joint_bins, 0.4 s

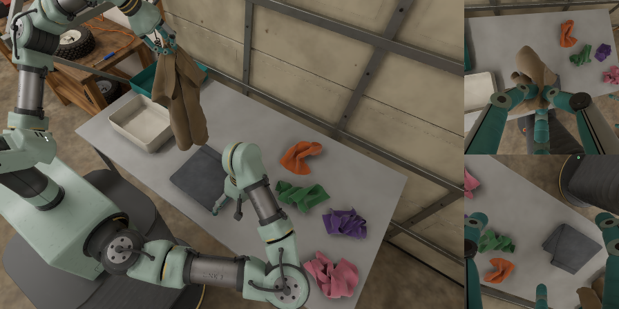R joints 95 68 -65 127 -129 147 94, 344 -335 1217, 0 0 -100, 0 100 0, 142, tips 0 -82 147, 71 41 147, -71 41 147. L joints 133 22 -91 73 -101 107 -48, 547 70 1479, 41 -26 -87, 26 -88 39, 4, tips 0 7 147, 9 -7 148, -9 -5 148. Torso joints 487. Base. Camera 65 -508 1959, 45 33 -83, 58 -81 0

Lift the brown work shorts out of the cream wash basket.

128 128 128 128 128 128 128 255 128 128 128 128 128 128 128 128 128 128 128 128 128 128 128 128 90 128 128 128 128 128 128 128 128 128 128 128 128 128
